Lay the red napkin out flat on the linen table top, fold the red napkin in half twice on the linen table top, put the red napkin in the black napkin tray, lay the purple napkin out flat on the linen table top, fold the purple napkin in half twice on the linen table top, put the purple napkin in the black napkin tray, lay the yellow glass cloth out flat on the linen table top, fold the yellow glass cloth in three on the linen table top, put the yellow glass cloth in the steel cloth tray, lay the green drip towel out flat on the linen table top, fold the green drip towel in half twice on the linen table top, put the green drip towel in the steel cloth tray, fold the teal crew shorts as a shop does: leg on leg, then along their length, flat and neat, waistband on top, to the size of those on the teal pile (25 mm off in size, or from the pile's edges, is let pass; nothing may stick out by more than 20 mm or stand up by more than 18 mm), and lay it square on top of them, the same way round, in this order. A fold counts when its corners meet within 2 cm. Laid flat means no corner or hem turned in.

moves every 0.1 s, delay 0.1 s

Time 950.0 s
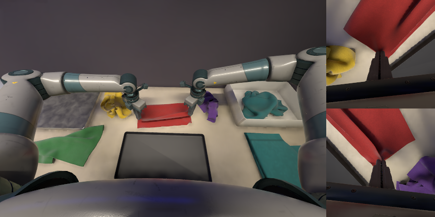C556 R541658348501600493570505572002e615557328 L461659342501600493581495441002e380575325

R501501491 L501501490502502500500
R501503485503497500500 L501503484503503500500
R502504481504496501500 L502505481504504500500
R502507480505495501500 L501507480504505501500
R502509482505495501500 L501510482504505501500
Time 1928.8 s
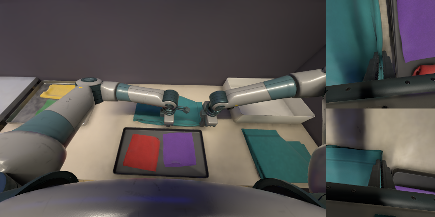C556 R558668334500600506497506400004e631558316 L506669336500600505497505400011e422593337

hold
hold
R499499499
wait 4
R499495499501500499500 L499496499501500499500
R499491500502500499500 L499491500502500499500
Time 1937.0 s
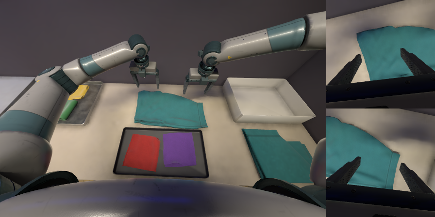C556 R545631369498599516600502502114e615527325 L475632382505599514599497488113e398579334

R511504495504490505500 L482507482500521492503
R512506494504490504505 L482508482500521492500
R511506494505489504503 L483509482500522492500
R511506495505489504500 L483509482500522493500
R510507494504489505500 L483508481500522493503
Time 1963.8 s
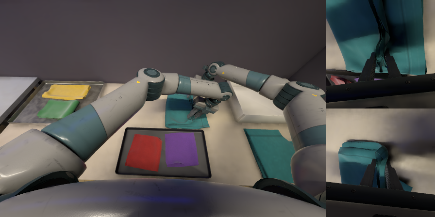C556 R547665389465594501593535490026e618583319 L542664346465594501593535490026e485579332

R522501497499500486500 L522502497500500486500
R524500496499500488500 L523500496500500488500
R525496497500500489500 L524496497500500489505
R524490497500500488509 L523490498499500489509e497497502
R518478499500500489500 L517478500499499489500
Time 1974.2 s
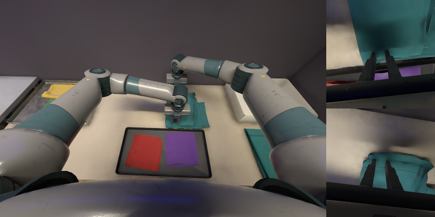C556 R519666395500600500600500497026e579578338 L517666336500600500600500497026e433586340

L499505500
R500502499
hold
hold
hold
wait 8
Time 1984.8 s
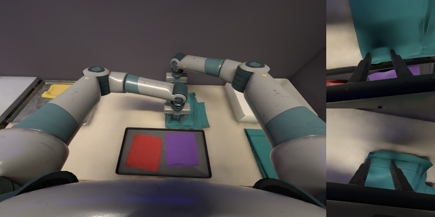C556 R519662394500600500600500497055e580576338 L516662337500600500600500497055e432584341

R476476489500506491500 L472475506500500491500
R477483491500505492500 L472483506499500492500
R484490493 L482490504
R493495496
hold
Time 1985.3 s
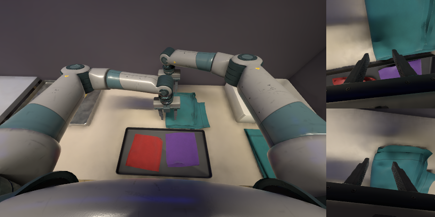C556 R511654391510599500599490490066e572570341 L507654339510599499599490497066e417580340

hold
hold
hold
R499505498500500500503 L499506499501500500503
R499512498500500500491 L498513499501501500491
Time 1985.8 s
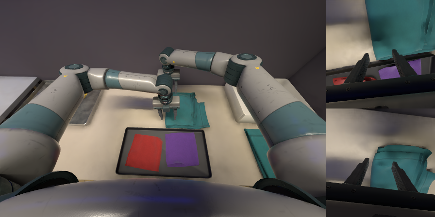C556 R511654391510599499599490490067e571570341 L507654339510599499599490497066e415580340

R499522497500499500500 L498523498500503500500
R498528497500499500488 L497528499500504500500e499513495
R498527497500499500500 L497527499500504500500
R499522498500499500500 L498522499
R500516498 L499516499
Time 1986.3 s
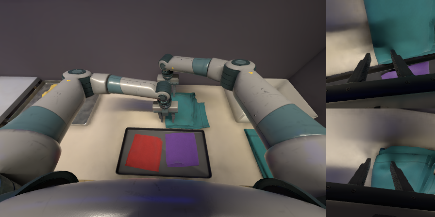C556 R510664391510599499599490491056e569575340 L506664339510599499599490493057e415584338

R500513498 L500513498500501500503
R500509499 L500509499
R500506499 L500507499
hold
L500502499500500500503
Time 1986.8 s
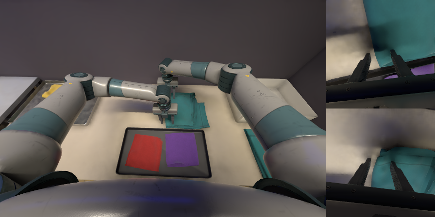C556 R510669391510599499599489492056e567578340 L506669339511599499599489491057e415587337

L500501499500500500503
L500501499500500500496
hold
hold
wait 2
R501500499500500500495 L500501499500500501494
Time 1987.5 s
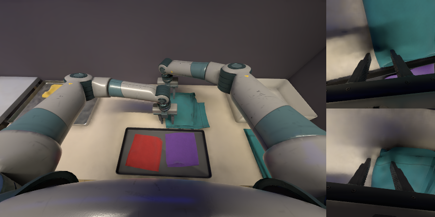C556 R510669391511599499599489492056e567578340 L506669339512599499599488491056e415588337

R502500499500500500489 L501500499500500501489
R503500499500500499500 L502501499500500500500
R503500499500500499492 L503501499500500500494
R504500499 L504501499500500499500
R504500499500500498495 L504501498500500499492
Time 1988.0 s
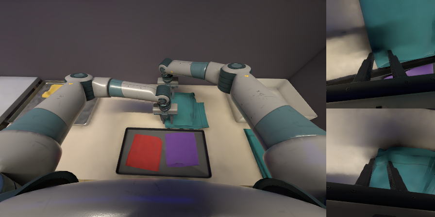C556 R511669391512599499599488492038e567578340 L507669339512599499599488491040e415588337

R505500499 L504501498500500498500
R505501499500500497493 L504502498500500498494
R505500499500500497500 L504501498500500497500
R505501499500500497493 L505501498499500497492
R506501499500500497500 L505501498499500497500
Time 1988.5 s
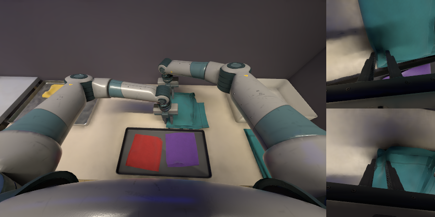C556 R512669391515599499599485492028e566578340 L508669339515599499598485491029e415589337

R507501499500500496493 L505502498499500497493
R507500498500500495500 L505502498499500496500
R507501498499500494492 L505502498499500495492
R506501499499500493500 L505502498499500493500
R506502499499500492492 L505503498499500492493
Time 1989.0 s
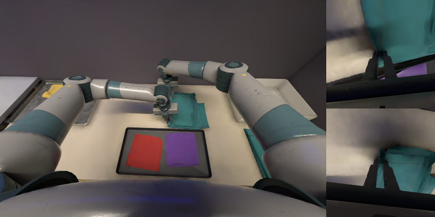C556 R514668390520598499598480492015e564577341 L510668339521598498597479492014e412590336

R505501499500500492492 L504503498499500493493
R505502499500500493494 L504503498499500494494
R504501499500500496494 L503503498499500496494
R504501499500500498494 L502503498500500498495
hold
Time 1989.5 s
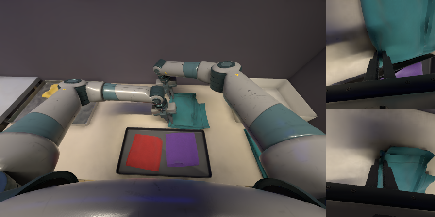C556 R515668390530595498595470492011e558577341 L511668340530595498595470492011e408593333

R503503499500500500495 L502503497
R503503499500500500495
hold
hold
R503499500500500502500 L502500498499500502500
R504495500500500503500 L503495498499500503500
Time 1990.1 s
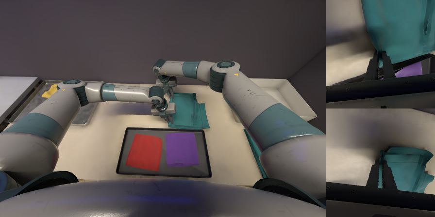C556 R515668390530595498595469492009e558577341 L511668340531595498595469492011e407593333

R506488500500500505500 L505488499499500505500e515487511
R507482501501500506500 L508481499500501506500
R510473501501501508500 L510473499500501508500
R513466501501501509500 L513466499501500509500
R516462500501500510500 L515462499501500510500
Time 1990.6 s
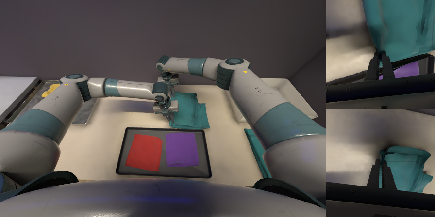C556 R517663390525597498597475492007e565573341 L513663339525597498597475492009e412587336

R517461500501500510500 L517461499501500510500
R519460501501500509500 L519461499500500509500
R520461501501500508500 L519463500500500508500
R518466500500500507500 L517468500500500507500
R514473500500500505500 L514475499501500505500
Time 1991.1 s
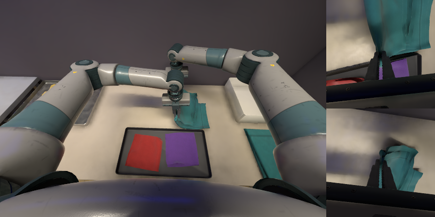C556 R524648391512599499599488492007e582565340 L520647340512599499599488492009e427576343

R509483499500500503500 L508485499
hold
L500497499
hold
hold
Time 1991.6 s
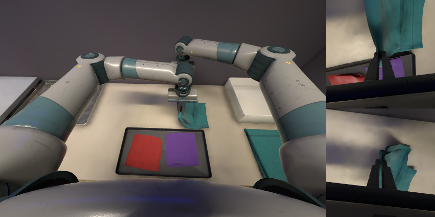C556 R528641391507600499599493492007e589562339 L523641340507600500599493492008e434571344

R504492499500500501500 L504493498500500501500
R509485499 L510486498500500502500e515488502
R516474499501500503500 L518475498500500503500
R521466499501500504500 L523467498500500504500
R525460499501500505500 L525461498500500504500
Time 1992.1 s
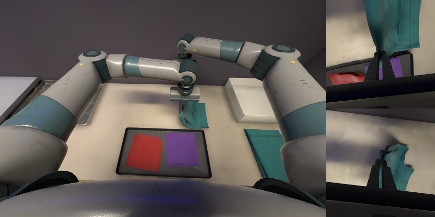C556 R530638391506600499599494492007e592560338 L526638340506600500599494492008e438569345

R525457500500500504500 L524458499500500504500
R524455500500501503500 L521456499501501503500
R523455500500503502500 L517456499500503502500
R523454500500504501500 L514455499500504501500
R523454500500504500500 L512454500500504500500
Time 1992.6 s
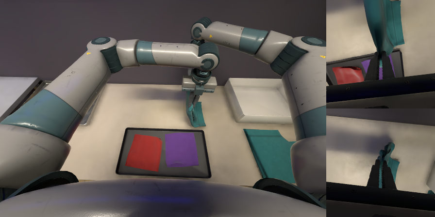C556 R540622391500600500600500490007e603552334 L535622340501600500600499491008e450558345

R521452500500505500500 L510453500500505500500
R518453499500506500500 L508454500500506500500
R511457499500509500500 L502458501500509500500e505473498
R504462499500511500500 L494463503500511500500
R499467499500513500500 L484468505500513500500
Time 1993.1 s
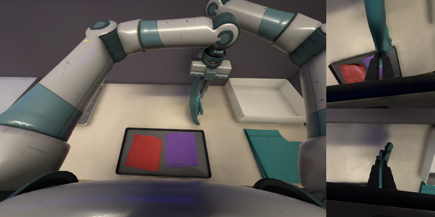C556 R549603392500600500598500483007e608543331 L540603341500600500598500483008e455546345

R496470499500514500500 L476471506500514500500
R495473498500514499500 L469475508500514500500e473485502
R495476498500514499500 L466476508500514500500e468476500
R495479498500515500500 L464479508500514500500
R494482498500515500500 L464482508500514501500
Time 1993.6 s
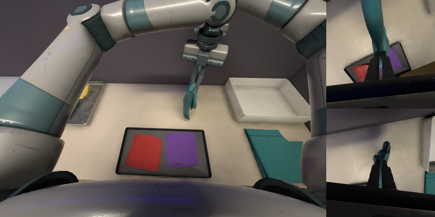C556 R548591391500600500593500464007e607536331 L531592344500600500593500464008e447537345

R494483498501515500500 L466484509500515501500e470491499
R493486498501514501500 L469486509500515501500
R493487497501514501500 L471487509501515502500
R493488496501514502500 L472489509501514502500e477489497
R493489495501514501500 L472489510501514502500e477483495
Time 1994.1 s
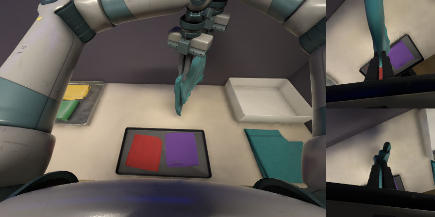C556 R546585391499600501584501446007e606533331 L518585348500600501584501445008e434532344

R494490495502515501500 L472490510501514502500
R493492494502515501500 L473492511501514502500
R493493494502514502500 L474494511501514502500
R494495494501512502500 L478495510501512502500
R496496495501509501500 L483496508501509502500
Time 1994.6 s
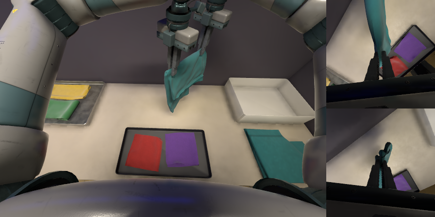C556 R543581389497600503571504429007e606531330 L507582353497600503571504430008e425528343

R497497496500506500500 L489498504501506501500
R499498498500503500500
L498499499
hold
hold
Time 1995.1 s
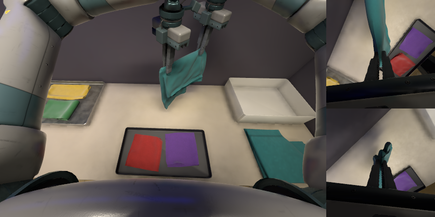C556 R542581388497600504565505424007e607531330 L503581355497600504564505424008e422528342

hold
hold
hold
hold
B499498494
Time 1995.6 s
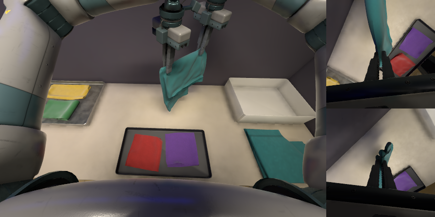C556 R542581388497600504565505424007e607531330 L503581355497600504564505424008e422528342

B498494483
B496489471
B493484460
B491480450
B490477441
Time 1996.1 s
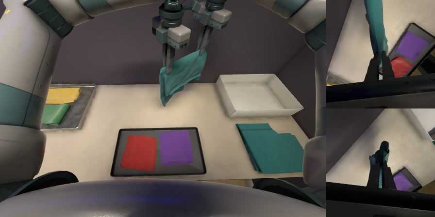C556 R543581388497600503565504424007e608531329 L503581355497600504564505424008e423528342

B489475433
B488473427
B487471424
B487470422
B487471422
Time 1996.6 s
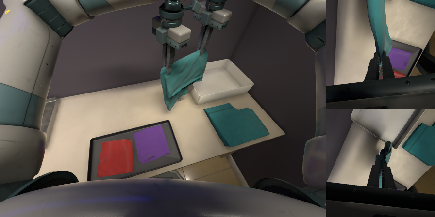C556 R543581388497600504565505424007e607531329 L503581355497600504564505424008e422528342

B487472424
B487473429
B489475435
B491479443
B492482452
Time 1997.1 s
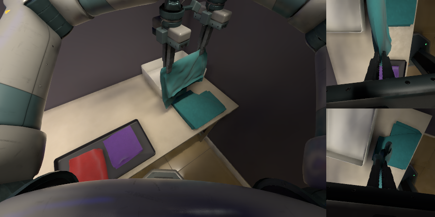C556 R542581388496600504565505424007e606531330 L502581355496600504564505424008e421528342

B494486462
B496490474
B498495486
hold
hold
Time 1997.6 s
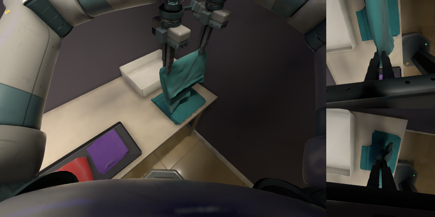C556 R542581389496600504565505424007e605531330 L502581355496600504564506424008e421528343

hold
hold
hold
hold
hold
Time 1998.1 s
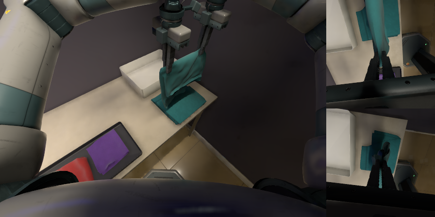C556 R542581388497600504565505424007e607531330 L503581355497600504564505424008e422528342

hold
hold
hold
hold
hold
